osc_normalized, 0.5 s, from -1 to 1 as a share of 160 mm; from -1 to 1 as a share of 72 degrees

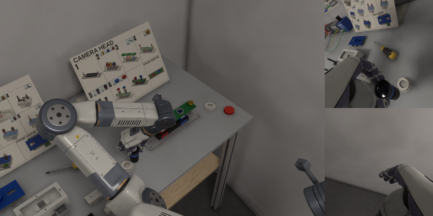R 519 42 274, 0 0 -100, 100 0 0, 96, tips 15 -12 123, 21 106 124, 4 106 125, -13 107 122, -28 104 102. L 105 517 140, 0 1 -100, 96 -28 0, 32, tips 15 -21 124, 24 -69 125, 6 -67 126, -10 -40 57, -21 -41 52. Base. Camera -17 -206 1097, 21 67 -72, 95 -30 0

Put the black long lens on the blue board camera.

[0.000, 0.000, 0.000, 0.000, 0.000, 0.000, -1.00, 0.000, 0.000, 0.000, 0.000, 0.000, 0.000, 0.000, 0.000, 0.000, 0.000, 0.000, 0.000, 0.000, 0.000, 0.000, 0.492, 0.390, 0.304, -0.002, 0.002, 0.001, 0.65, 0.000, 0.000, 0.000, 0.000, 0.000, 0.000, 0.000, 0.000, 0.000, 0.000, -0.010, -0.007, -0.004, -0.008, -0.007, 0.000, 0.000, 0.000]
